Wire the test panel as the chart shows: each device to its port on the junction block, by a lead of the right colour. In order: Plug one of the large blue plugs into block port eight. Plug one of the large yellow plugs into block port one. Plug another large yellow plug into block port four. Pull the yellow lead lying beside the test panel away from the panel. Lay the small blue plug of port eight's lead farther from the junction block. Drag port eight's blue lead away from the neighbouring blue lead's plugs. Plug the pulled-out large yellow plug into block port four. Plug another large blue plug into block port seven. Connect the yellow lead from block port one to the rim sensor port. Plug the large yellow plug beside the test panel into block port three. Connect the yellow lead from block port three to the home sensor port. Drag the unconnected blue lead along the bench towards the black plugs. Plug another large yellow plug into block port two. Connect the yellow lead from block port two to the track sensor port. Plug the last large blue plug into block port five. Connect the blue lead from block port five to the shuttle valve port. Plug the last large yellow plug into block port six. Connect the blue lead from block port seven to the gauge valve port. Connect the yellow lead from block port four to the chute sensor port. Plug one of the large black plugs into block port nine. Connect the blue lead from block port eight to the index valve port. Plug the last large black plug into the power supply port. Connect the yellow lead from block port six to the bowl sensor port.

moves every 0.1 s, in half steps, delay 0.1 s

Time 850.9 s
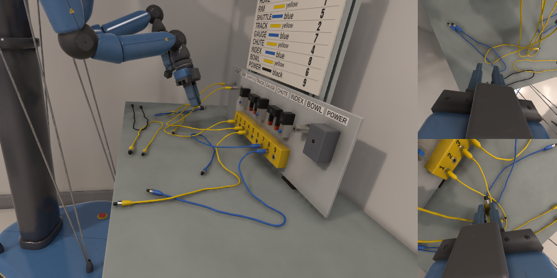C522 R497559480542589483464500407013e414511437 L462540542537593492479500402024e371513517

R552514494501462498500
R552518494501464498500
R552520494500464498500
R552518494500462498500
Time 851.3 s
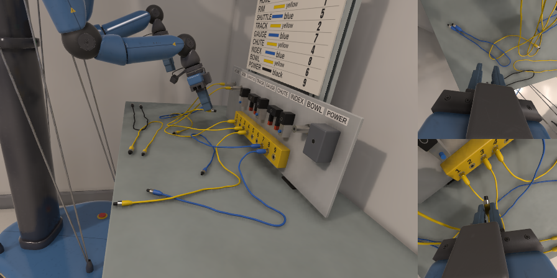C522 R508561479545589495489500401013e416511435 L462540542537593492479500402024e371513517

R552520494500462498500
R552520494501464498500
R549522497502472500500
R543524500500480500500
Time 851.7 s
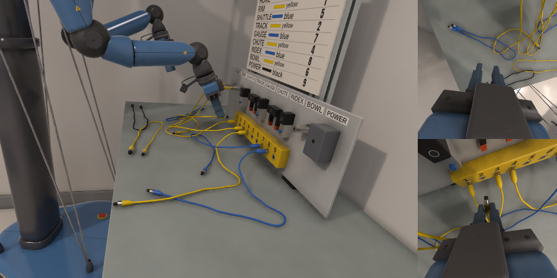C522 R519566478546588508517500401013e423509435 L462540542537593492479500402024e371513517

R536522504
R528520506500496500500
R517512504
R509504502
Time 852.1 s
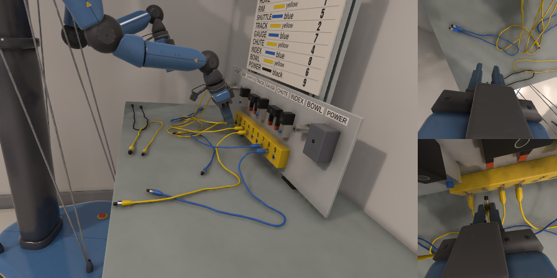C522 R528571479545589512526500403013e431505437 L462540542537593492479500402024e371513517

R502502500
hold
hold
hold
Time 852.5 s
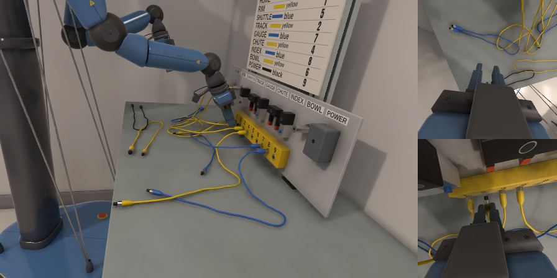C522 R529572479545588512526500404013e432504437 L462540542537593492479500402024e371513517

hold
hold
R499498502
hold
R500500500
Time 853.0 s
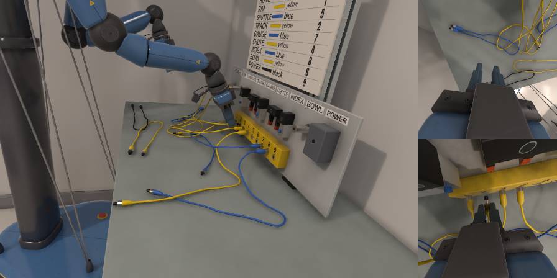C522 R529572479545588512526500404013e432504438 L462540542537593492479500402024e371513517

hold
hold
R500500500499500502500
R500500500497498507500
R504500501497498507500
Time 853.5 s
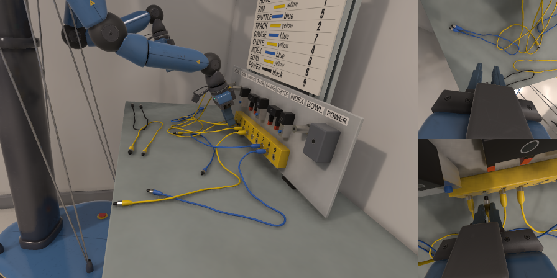C522 R529572479544589512526500404013e433503438 L462540542537593492479500402024e371513517

R511502502499500504500
R513504503
R513502505
R511502504
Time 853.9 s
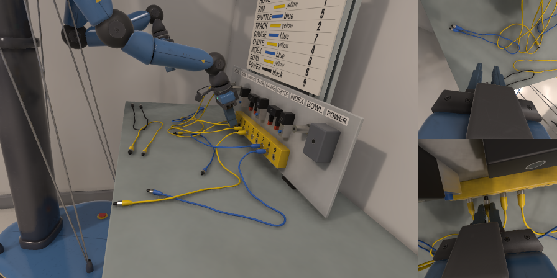C522 R531573480541590511527500404014e436501439 L462540542537593492479500402024e371513517

R513500503
R513500503
hold
hold
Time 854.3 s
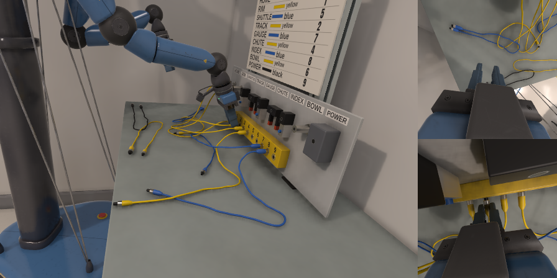C522 R531573480540591511527500404013e439499440 L461540542537593492479500402024e371513517

hold
hold
R511498504500500502500
R515496505499500506500
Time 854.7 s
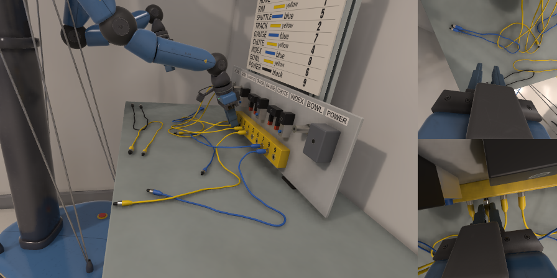C522 R531573480540591511527500404013e439500440 L461540542537593492479500402024e371513517

R522496507499500504500
R527498508500498500500
R522496505
R511494504
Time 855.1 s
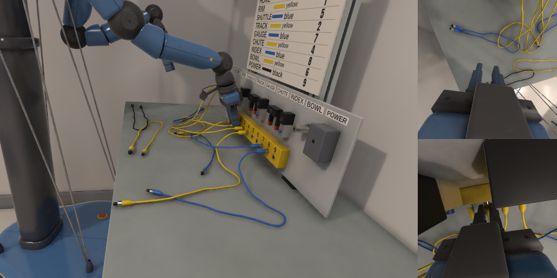C522 R533573480535593510527500404014e444495442 L461540542537593492479500402024e371513517

R505496503
R500496502
R500496502
R500496502
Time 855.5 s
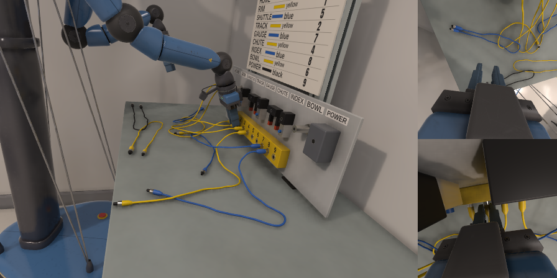C522 R533573480536593510527500404013e442497441 L462540542537593492479500402024e371513517

hold
hold
R505496503
R509496504
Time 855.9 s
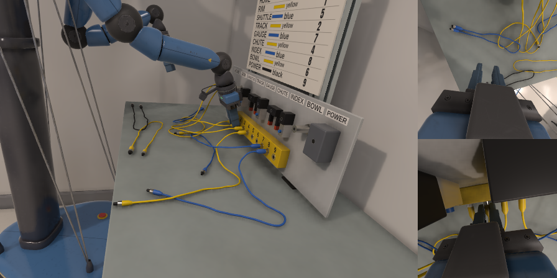C522 R533573480536593510527500404013e442497441 L462540542537593492479500402024e371513517

R513496505
R518496506501500496500
R522498507503500493500
R524498507
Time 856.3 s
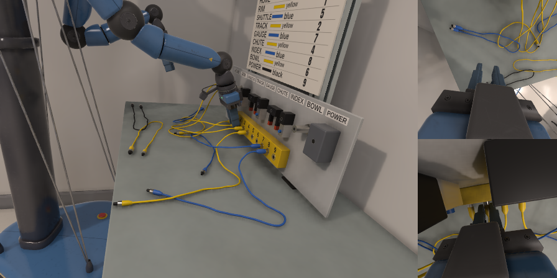C522 R533573480536593510527500404013e443495442 L461539541537593492479500402024e371513517

hold
R524496507501500498500
R524496507500500500500
hold
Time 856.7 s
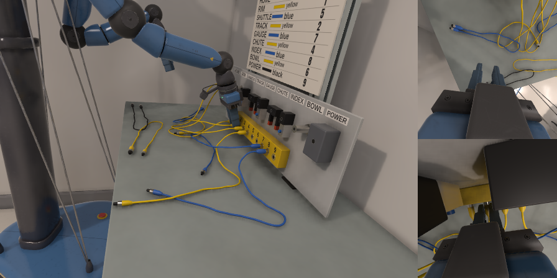C522 R533573480533594509527500404013e445494443 L461539541537593492479500402024e371513517

hold
R522498507504500491500
R515498505
R505498503502500491500
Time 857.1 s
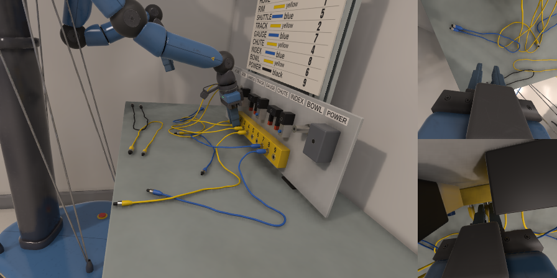C522 R533573480533594509527500404013e445494443 L461539541537593492479500402024e371513517

R500498502
R496498501 L502500501
hold
hold
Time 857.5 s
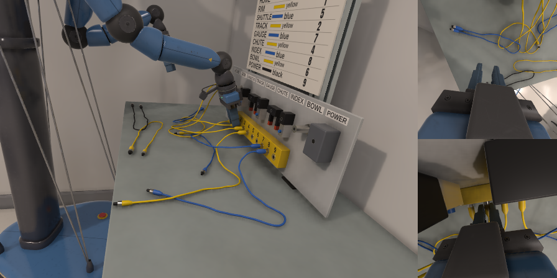C522 R533573480536593510527500404013e442497442 L462540542536593492479500402024e371513518

R500498502
R505498503
R509498504
R511498504
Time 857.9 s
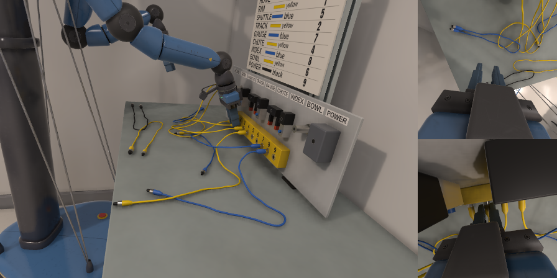C522 R533573480536593510527500404013e442497442 L462540542537593492479500402024e371513518

R507498503
R500498500
hold
hold
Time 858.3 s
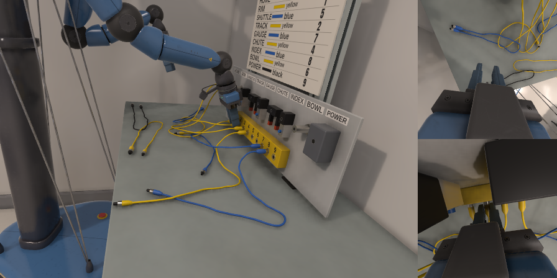C522 R533573480536593510527500404013e442497442 L462540542537593492479500402024e371514517

hold
R500498502501500498512
hold
hold
